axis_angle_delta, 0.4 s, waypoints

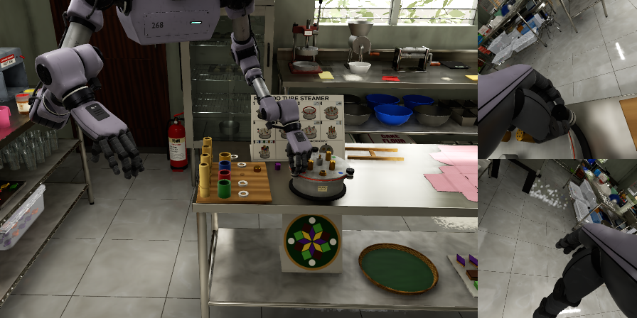R 480 -310 413, 0 0 -100, 82 57 0, 96, tips 15 -12 123, 26 105 124, 5 106 125, -16 106 122, -40 102 103. L 208 378 118, -1 1 -100, -100 8 1, 23, tips 16 -28 124, 22 -66 125, 5 -65 125, -12 -42 56, -28 -39 52. Base. Camera 1321 -464 806, -79 43 -43, 48 88 0

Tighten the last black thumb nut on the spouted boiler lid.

right position: 0.0 0.0 0.0; rotation: 0.04 -0.99 -0.14 0.1; thumb: 0.0 0.0 0.0; index: 0.0 0.0 0.0; ring: 0.0 0.0 0.0
left position: 0.0 0.0 0.0; rotation: -0.01 0.00 -1.00 42.9; gripper: 0.8; thumb: 0.0 -1.1 -0.3; index: 0.0 0.5 -0.1; middle: 0.0 0.4 -0.1; ring: 0.0 -0.1 -0.1; little: 0.0 -0.1 0.0
base: 0.0 0.0 0.0
